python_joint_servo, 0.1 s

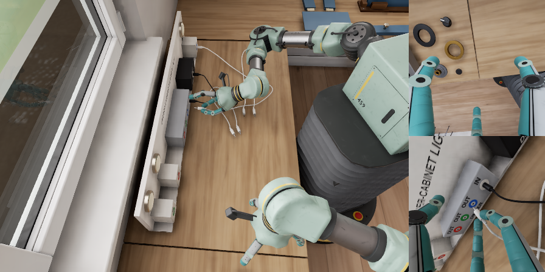R joints 52 51 -66 125 50 -115 -58, 561 -315 800, 76 -32 -57, -53 22 -82, 51, tips 0 -73 147, 11 8 149, -10 9 150. L joints 115 35 -102 77 -112 120 -90, 561 243 991, 0 0 -100, 0 -100 0, 142, tips 0 82 147, 71 -41 147, -71 -41 147. Torso joints 232. Base. Camera 716 338 1690, -11 -50 -86, -96 29 -4
right.servo_j([0.913, 0.898, -1.152, 2.180, 0.878, -2.008, -1.014])
right.gripper.move(0.051)
right.move_thumb(0.000, -0.073, 0.147)
right.move_index(0.011, 0.008, 0.149)
right.move_middle(-0.010, 0.009, 0.150)
left.servo_j([2.007, 0.606, -1.782, 1.336, -1.950, 2.092, -1.571])
left.gripper.move(0.142)
left.move_thumb(0.000, 0.082, 0.147)
left.move_index(0.071, -0.041, 0.147)
left.move_middle(-0.071, -0.041, 0.147)
torso.move(0.232)
base.move(0.000, 0.000, 0.000)

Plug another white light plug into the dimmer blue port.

right.servo_j([0.898, 0.871, -1.179, 2.100, 0.791, -1.913, -1.052])
right.gripper.move(0.035)
right.move_index(-0.005, 0.007, 0.142)
right.move_middle(0.007, 0.008, 0.143)
left.servo_j([2.007, 0.607, -1.781, 1.337, -1.950, 2.092, -1.570])
